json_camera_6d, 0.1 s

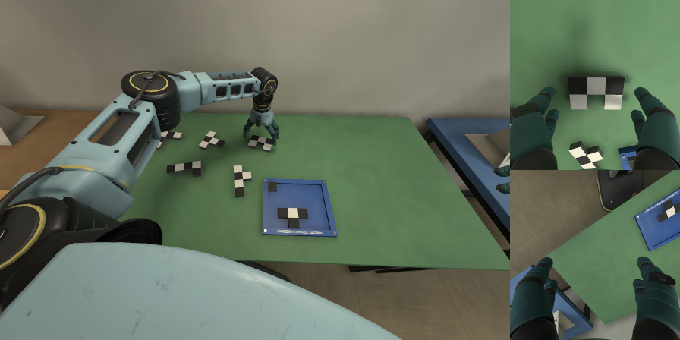R 453 44 246, 0 55 83, -83 -46 30, 112, tips 19 -66 131, 19 66 131, -19 66 131, -19 -66 131. L 24 -139 691, 0 55 84, 95 27 -17, 109, tips 19 62 131, 19 -62 131, -19 -62 131, -19 63 131. Base. Head 21 56. Camera 552, 0 -55 -83
{"right": {"position": [0.453, 0.044, 0.246], "rotation": [-0.553, 0.692, -0.464, -0.833, -0.463, 0.303], "gripper": 0.112, "thumb": [0.019, -0.066, 0.131], "index": [0.019, 0.066, 0.131], "middle": [-0.019, 0.066, 0.131], "ring": [-0.019, -0.066, 0.131]}, "left": {"position": [0.024, -0.139, 0.691], "rotation": [0.318, -0.793, 0.520, 0.948, 0.265, -0.175], "gripper": 0.109, "thumb": [0.019, 0.062, 0.131], "index": [0.019, -0.062, 0.131], "middle": [-0.019, -0.062, 0.131], "ring": [-0.019, 0.063, 0.131]}, "base": [0.000, 0.000, 0.000], "head": [0.362, 0.982]}

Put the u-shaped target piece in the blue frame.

{"right": {"position": [0.453, 0.044, 0.246], "rotation": [-0.553, 0.692, -0.464, -0.833, -0.463, 0.303], "gripper": 0.112, "thumb": [0.019, -0.066, 0.131], "index": [0.019, 0.066, 0.131], "middle": [-0.019, 0.066, 0.131], "ring": [-0.019, -0.066, 0.131]}, "left": {"position": [0.025, -0.139, 0.690], "rotation": [0.318, -0.793, 0.520, 0.948, 0.265, -0.175], "gripper": 0.109, "thumb": [0.019, 0.063, 0.131], "index": [0.019, -0.062, 0.131], "middle": [-0.019, -0.062, 0.131], "ring": [-0.019, 0.063, 0.131]}, "base": [0.000, 0.000, 0.000], "head": [0.361, 0.982]}
